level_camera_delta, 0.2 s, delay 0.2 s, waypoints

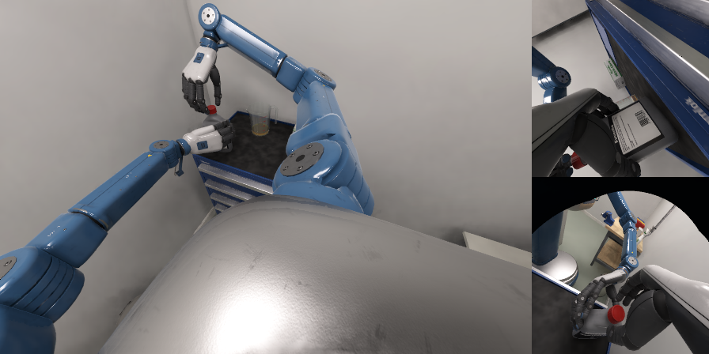R -227 368 709, 1 100 0, -49 0 -87, 56, tips 21 27 177, 30 105 178, 6 105 178, -18 106 173, -39 109 155. L -232 499 702, 1 21 98, -100 -1 1, 110, tips 22 -2 177, 30 -133 178, 6 -134 178, -18 -134 173, -39 -131 154. Camera 605, 0 76 65, 100 0 0

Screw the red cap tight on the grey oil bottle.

R501506500500500500501t500501500i500500500m500500500r500499500l500500500 L500500500500500499486t501459498i500522501m500513500r501507501l500500500
